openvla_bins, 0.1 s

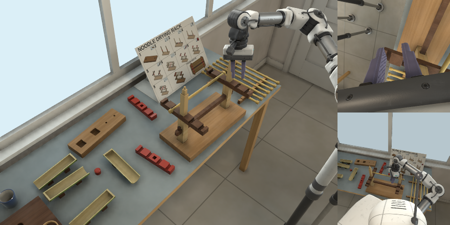R 282 -152 1248, 10 85 51, -94 -8 32, 27. Base. Camera 1100, 0 -69 -72

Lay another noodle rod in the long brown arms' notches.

143 129 134 134 116 118 63 128 128 128
